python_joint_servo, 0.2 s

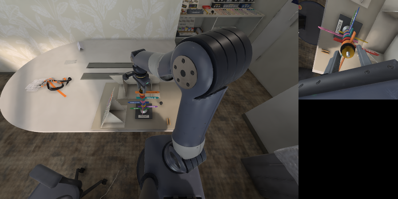R joints -28 23 90 1 65 79, 425 201 322, 1 2 -100, 78 63 2, 42. Torso joints 545. Base. Head 0 56. Camera 12 154 818, 56 0 -83, 0 -100 0
arm.servo_j([-0.496, 0.401, 1.579, 0.013, 1.141, 1.381])
arm.gripper.move(0.042)
torso.move(0.545)
base.move(0.000, 0.000, 0.000)
head.move(-0.002, 0.979)

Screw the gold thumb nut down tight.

arm.servo_j([-0.493, 0.404, 1.573, 0.018, 1.149, 1.105])
